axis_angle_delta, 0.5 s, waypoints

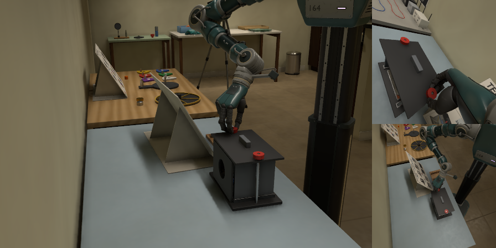R 261 -193 165, 1 0 -100, 100 -8 1, 21, tips 15 28 124, 24 65 125, 6 64 125, -10 43 56, -22 41 51. Base. Camera 1208 411 575, -72 -61 -33, -64 77 -2

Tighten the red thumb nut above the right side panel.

position: 0.0 -0.2 -0.1; rotation: -0.01 -0.01 -1.00 31.6; gripper: 0.7; thumb: -0.1 1.6 -0.4; index: -0.2 -0.9 -0.3; middle: 0.1 -0.5 -0.2; ring: 0.0 0.0 0.0; little: 0.0 0.0 0.0
base: 0.0 -0.1 0.0
